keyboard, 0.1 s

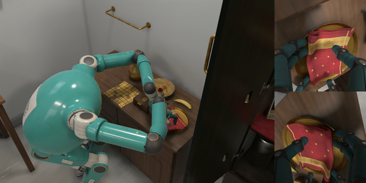R 183 1170 994, 32 94 12, -87 34 -35, 55, tips 0 -35 145, 12 41 148, -12 34 147. L 138 1167 1111, 32 94 12, 88 -34 33, 53, tips 0 35 146, 12 -36 147, -12 -34 146. Base. Camera 1213, 0 67 74, 100 1 0

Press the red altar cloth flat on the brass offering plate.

R> x3 index 0 -1 0 L> z2
